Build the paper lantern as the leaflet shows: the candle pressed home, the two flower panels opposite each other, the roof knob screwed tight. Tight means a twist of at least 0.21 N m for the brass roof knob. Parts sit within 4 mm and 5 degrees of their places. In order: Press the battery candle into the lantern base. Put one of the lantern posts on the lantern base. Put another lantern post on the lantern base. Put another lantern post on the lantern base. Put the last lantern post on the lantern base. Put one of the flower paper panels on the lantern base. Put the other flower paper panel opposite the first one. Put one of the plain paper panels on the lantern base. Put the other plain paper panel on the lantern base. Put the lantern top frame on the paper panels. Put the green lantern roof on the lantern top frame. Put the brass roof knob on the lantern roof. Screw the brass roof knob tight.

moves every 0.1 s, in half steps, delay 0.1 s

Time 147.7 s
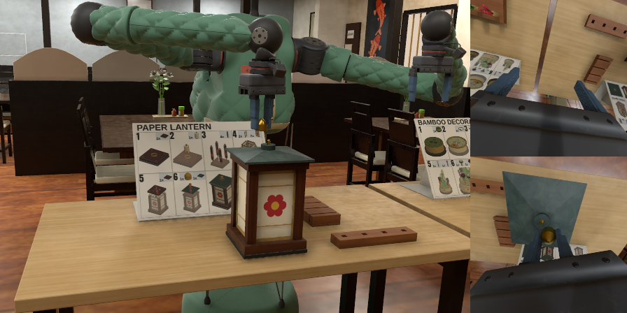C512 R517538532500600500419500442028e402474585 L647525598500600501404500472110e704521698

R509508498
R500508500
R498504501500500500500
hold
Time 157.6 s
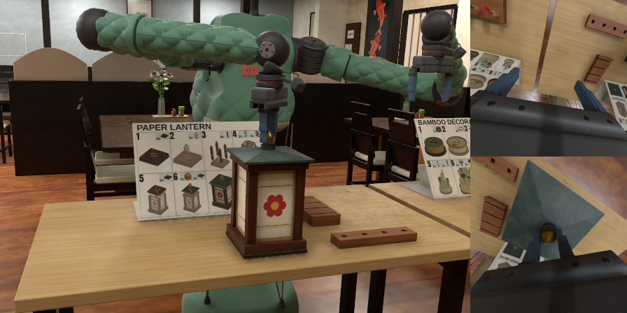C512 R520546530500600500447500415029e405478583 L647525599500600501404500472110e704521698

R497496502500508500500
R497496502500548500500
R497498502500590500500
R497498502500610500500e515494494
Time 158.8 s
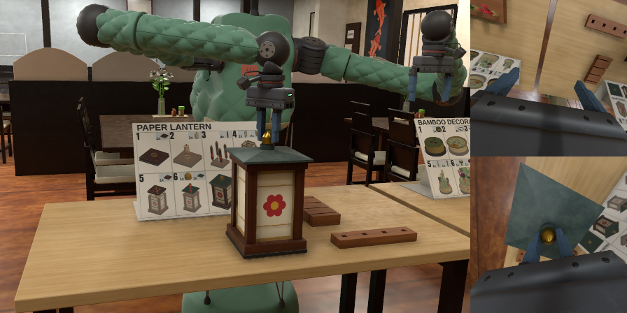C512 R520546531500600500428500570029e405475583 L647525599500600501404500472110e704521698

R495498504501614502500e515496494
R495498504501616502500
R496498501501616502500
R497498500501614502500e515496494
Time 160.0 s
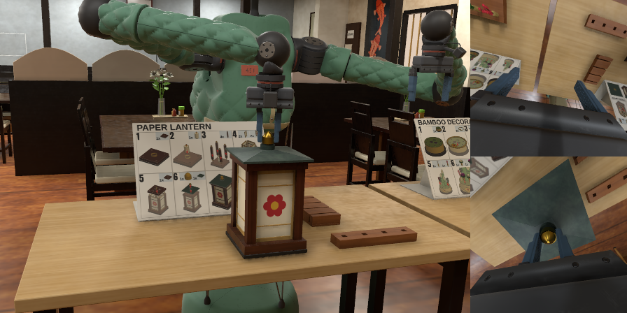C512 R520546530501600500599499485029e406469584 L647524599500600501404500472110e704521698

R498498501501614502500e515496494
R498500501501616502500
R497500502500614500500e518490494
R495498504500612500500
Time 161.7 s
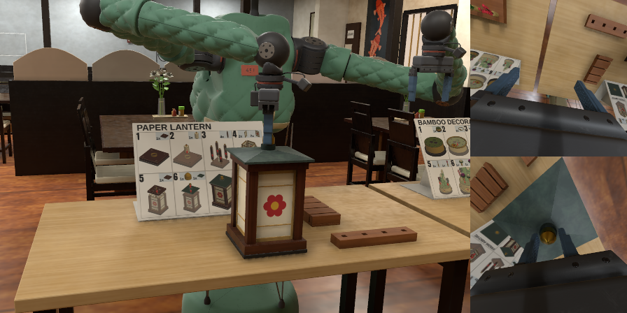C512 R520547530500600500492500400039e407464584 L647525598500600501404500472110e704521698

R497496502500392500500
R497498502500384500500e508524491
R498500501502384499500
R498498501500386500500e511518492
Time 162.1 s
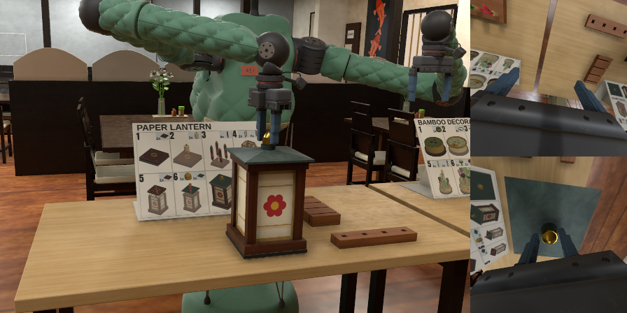C512 R520547530500600500565500424039e407467584 L647525599500600501404500472110e704521698

R498496504499386498500
R498496504499386498500e510514493
R497498502500388500500
R497498502500386500500
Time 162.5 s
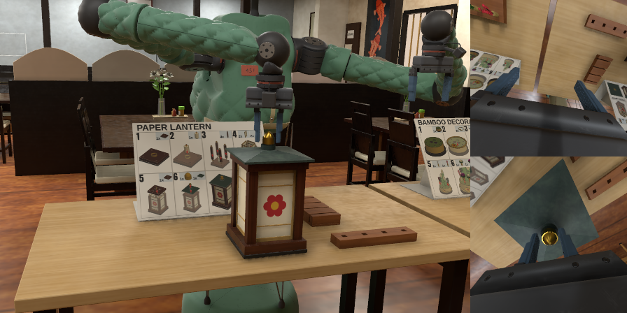C512 R520546530500600500600500498039e406469584 L646524599500600501404500472110e704521698

R497498502500386500500e511518492
R497498500500384500500
R497498500500386500500
R498498501502386499500e508516494
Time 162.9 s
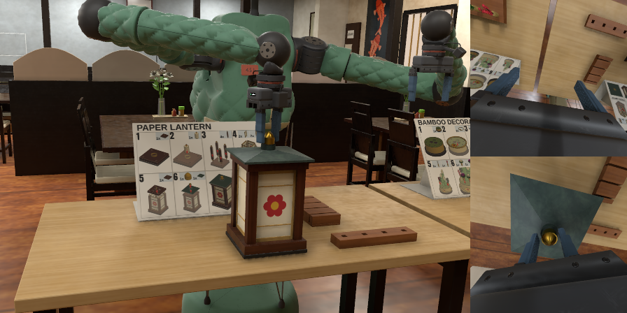C512 R520547530499600501568500573039e406471583 L646524598500600501404500472110e704521698

R498496501500388497500
R497496502499388498500
R497498502500388500500e514512492
R498498501500384500500
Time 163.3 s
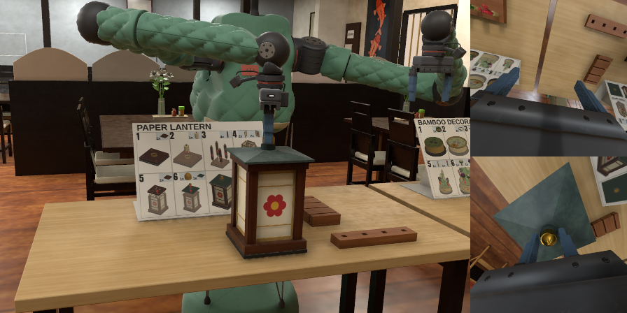C512 R520546531500600501492499600039e405474583 L647525599500600501404500472110e704521698

R498496501500386500500
R497498502500386500500e508516494
R498498501500384500500
R498496501502384499500e512510493
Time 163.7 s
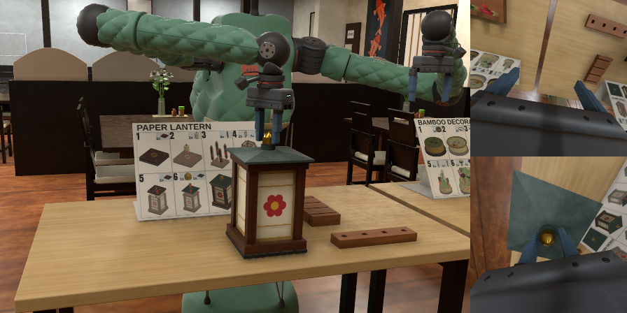C512 R520547531499600500420499561039e405476583 L647524598500600501404500472110e704521698

R498496501502388499500
R498498501499386498500
R500498503499386498500e512510493
R498498504500384500500
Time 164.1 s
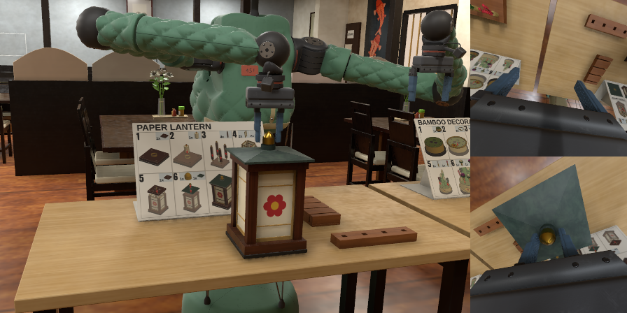C512 R520547530500600500402500482039e405477583 L647525598500600501404500472110e704521698

R500496503500386500500
R498498501500394500500
R498498501500432500500
hold
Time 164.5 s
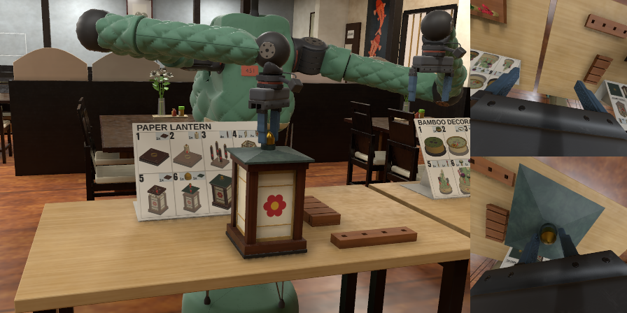C512 R520546530500600500443500418039e405479583 L647525599500600501404500472110e704521698

hold
R497498502500500500461
hold
hold
hold
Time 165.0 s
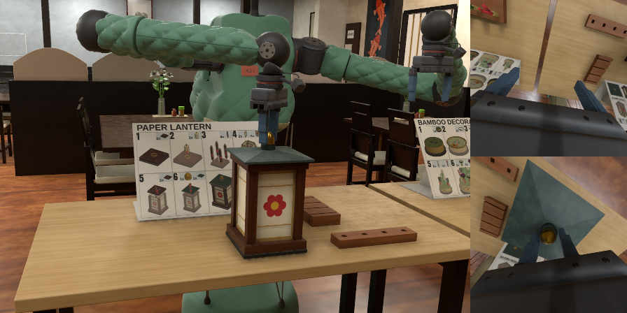C512 R520547531500600500447500415036e405480583 L646525599500600501404500472110e704521698

hold
hold
R498496501500508500500e511500494
R498496501500546500500e515494494
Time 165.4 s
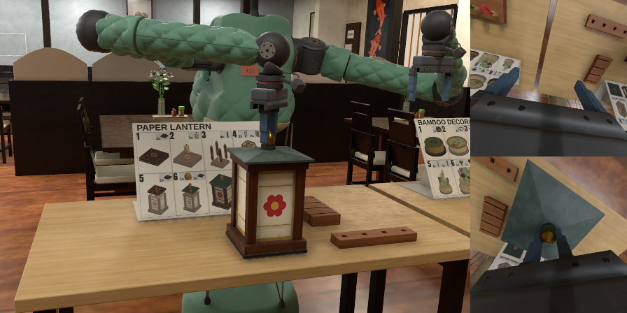C512 R520547531500600500447500415027e405480583 L647525599500600501404500472110e704521698

R497496502500588500500
R497496502500610500500
R497496502500614500500e511500494
R498496501500618500500
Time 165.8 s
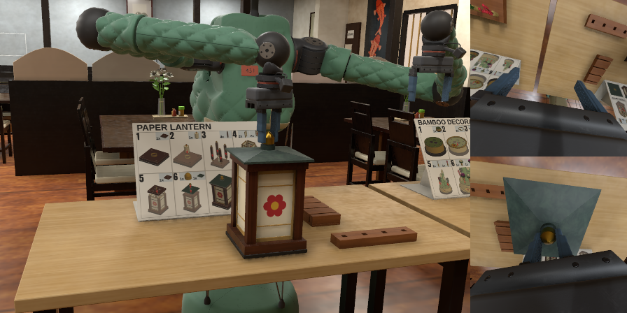C512 R520547531500600500412500453027e405478583 L647525599500600501404500472110e704521698

R498496501500614500500e517498492
R498496501500614500500
R497496502501614502500e515496494
R497496502501616502500
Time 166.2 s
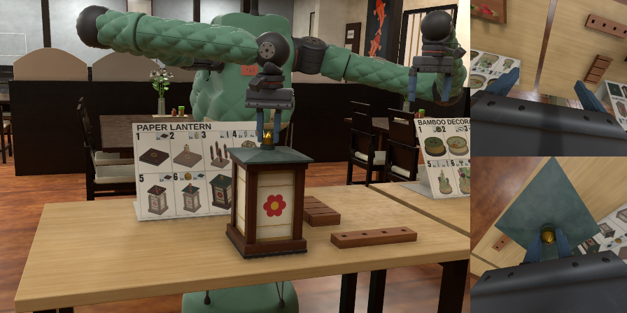C512 R520547531500600500406500535027e405477583 L646525599500600501404500472110e704521698

R497498502501616502500e515496494
R497498502501616502500
R495498504501614502500e515496494
R497498502501614502500
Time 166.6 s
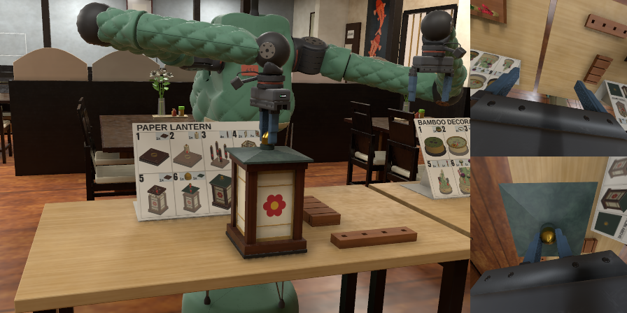C512 R520547531500600500464500593027e405475583 L647525599500600501404500472110e704521698

R497498502501616502500e515496494
R497498502501616502500
R497498502503616500500e515496494
R497498502503616500500
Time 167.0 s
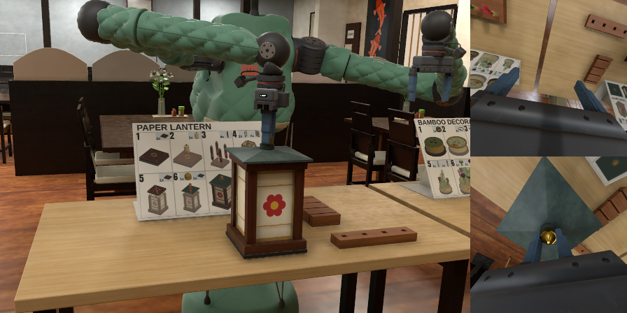C512 R520547531500600500545500590027e405473583 L647525599500600501404500472110e704521698

R497496502503612500500
R497496502502612499500e514494495
R497496502500614500500
R497498502501614502500
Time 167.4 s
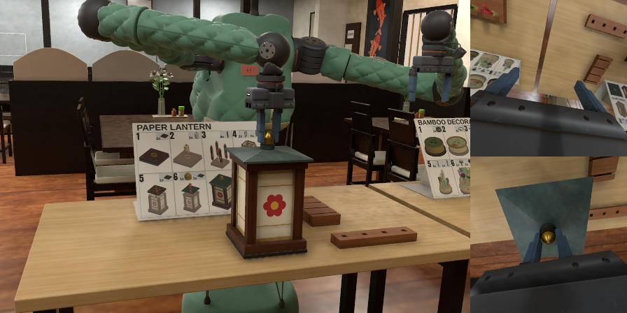C512 R520547530501600500596499526027e406471583 L647525598500600501404500472110e704521698

R498498501502616499500e515498494
R498498501502614499500
R498498501500616500500
R497498502500616500500e518490494
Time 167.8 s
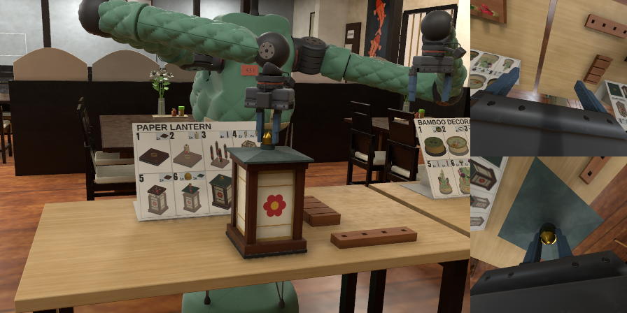C512 R520547530500600500585500447027e406468584 L646525599500600501404500472110e704521698

R497498502500616500500
R497498502500614500500
R498498501500608500500
R498498501500570500500e515498494
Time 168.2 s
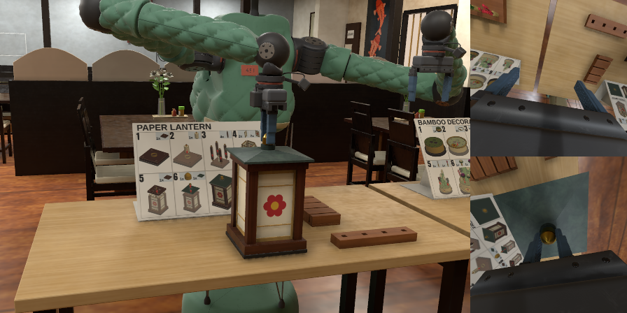C512 R520547530500600500517500401027e407465584 L647525599500600501404500472110e704521698

hold
hold
hold
R497498500500500500514
R498498501500500500512
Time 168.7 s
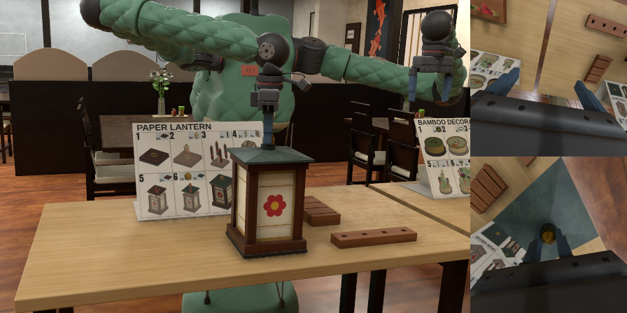C512 R520547530500600500486500401027e407464584 L647525599500600501404500472110e704521698

hold
hold
R497496502500476500500
R497496502500432500500
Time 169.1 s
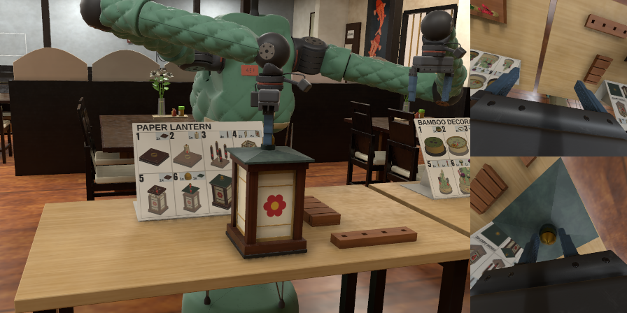C512 R520547530500600500486500401039e407464584 L647525598500600501404500472110e704521698

R497498502500398500500e513518490
R497500500502386499500
R498498501502384499500
R498498501499384498500e511518492
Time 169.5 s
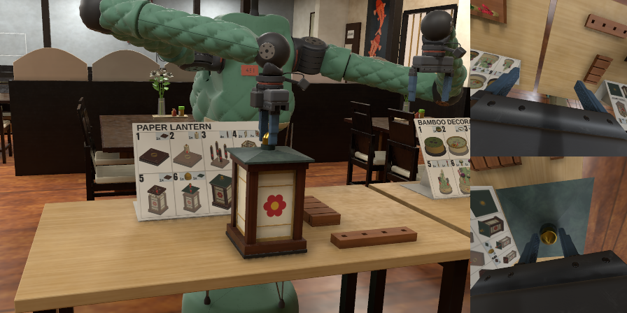C512 R520547530500600500547500412039e407467584 L646524599500600501404500472110e704521698

R497496502499386498500
R497496502500388500500
R497498502500386500500e511518492
R497498502499386498500
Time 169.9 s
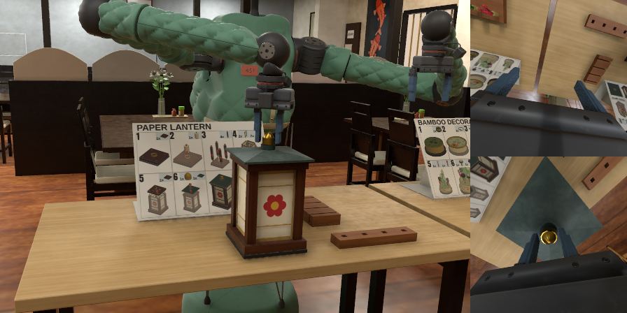C512 R520547530500600501597500477039e406469583 L647525599500600501404500472110e704521698

R497496502499384498500
R497498502500386500500e510516493
R497498502500386500500
R498498504500388500500
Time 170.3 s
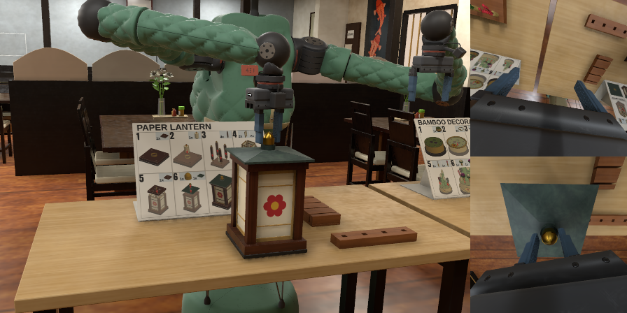C512 R520547530500600501582500557039e406472583 L646524599500600501404500472110e704521698

R498498504500384500500e510518493
R498496501502386499500
R497496500502386499500e514512492
R498498501499384498500
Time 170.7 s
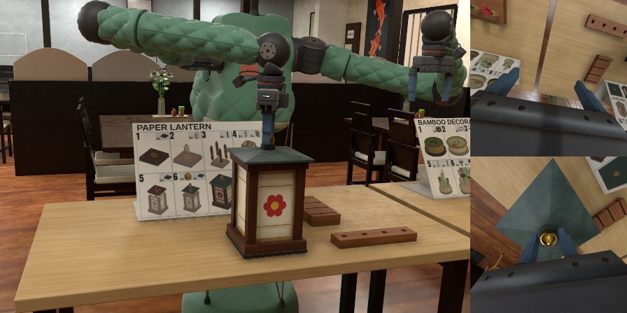C512 R520547531500600501514499599039e406474583 L647524598500600501404500472110e704521698

R500498503499388498500
R497498502500384500500e514512492
R497496500500388500500
R498496501500386500500
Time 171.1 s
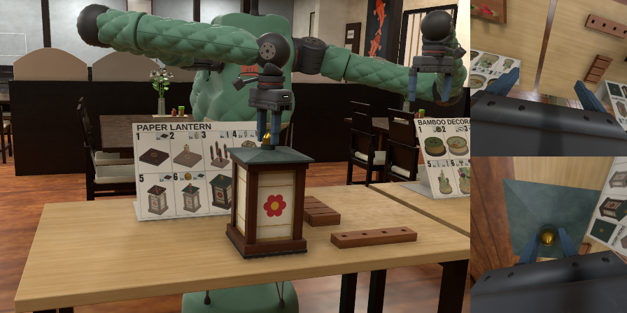C512 R520547531499600501435499576039e405476583 L646525599500600501404500472110e704521698

R498498501500386500500e514512492
R498496501502386499500
R498496501502384499500
R497498502499386498500e512512493
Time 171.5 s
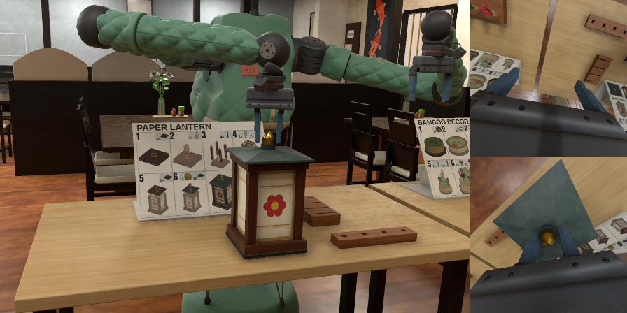C512 R520547530499600500400499503039e405477583 L647524598500600501404500472110e704521698

R497498502499386498500
R497496502500386500500
R497498502500410500500
R498498501500454500500
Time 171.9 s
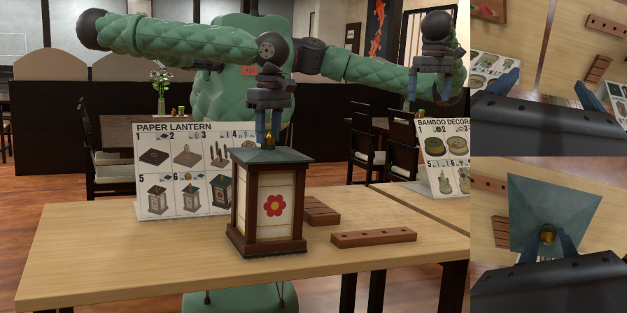C512 R520547530500600500431500428039e404479583 L646524599500600501404500472110e704521698

hold
hold
R497496502500502500461
hold
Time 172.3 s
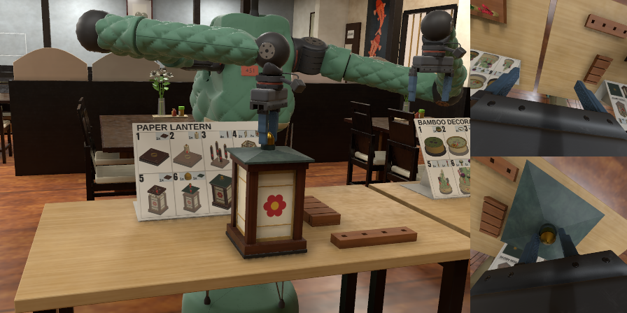C512 R520547530500600500447500415039e404480583 L646525598500600501404500472110e704521698

hold
hold
hold
hold
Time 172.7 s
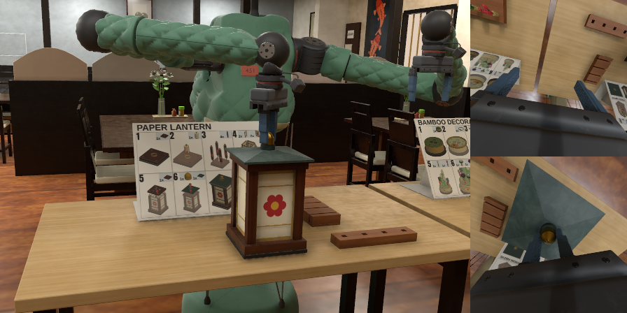C512 R520547530500600500446500416029e404479583 L647525599500600501404500472110e704521698

R498498501500524500500e511500494
R498498501500568500500
R497498502500602500500e515494494
R497498502500612500500
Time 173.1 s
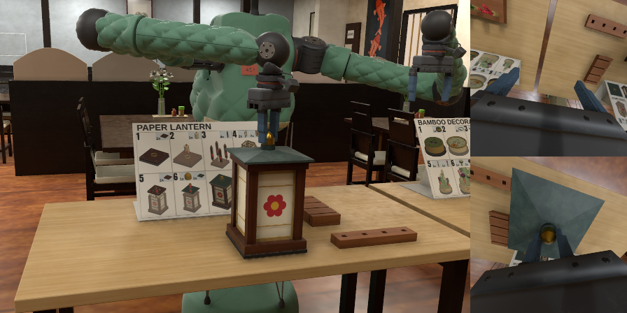C512 R520547531500600500423500437029e405479583 L647524599500600501404500472110e704520698

R497500500500616500500
R497500500500614500500
R497500502501614502500e517498492
R497498502501616502500
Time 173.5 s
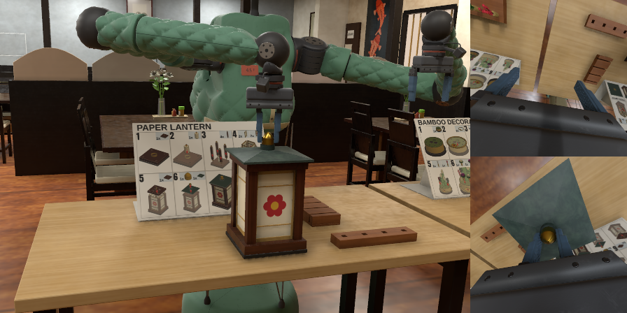C512 R520547531500600500401500515029e405478583 L647525599500600501404500472110e704521698

R497500502500614503500
R497500502500614503500e515496494
R498500501500616500500
R496500501500614500500e515496494
